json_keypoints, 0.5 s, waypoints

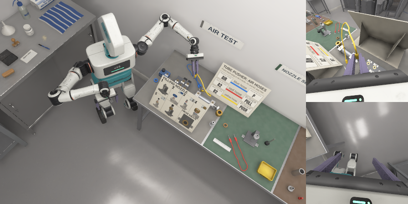R 336 -161 1061, 0 0 -100, 0 -100 0, 128. L 379 564 1068, 74 -23 -64, -30 -96 0, 14. Base. Camera 1068 -292 2592, -36 26 -90, 44 89 8
{"right": {"points": [335.9, -161.3, 1180.6, 335.9, -87.2, 1060.7, 335.9, -235.2, 1060.5]}, "left": {"points": [290.8, 591.7, 1144.1, 374.3, 548.1, 1067.8, 384.5, 580.9, 1067.9]}, "base": [0.0, 0.0, 0.000]}

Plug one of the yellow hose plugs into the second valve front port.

{"right": {"points": [336.0, -161.0, 1180.6, 336.0, -87.0, 1060.6, 336.0, -235.0, 1060.5]}, "left": {"points": [286.1, 527.6, 1072.6, 373.8, 490.3, 999.0, 379.8, 509.5, 999.2]}, "base": [-0.1, 0.0, 0.000]}
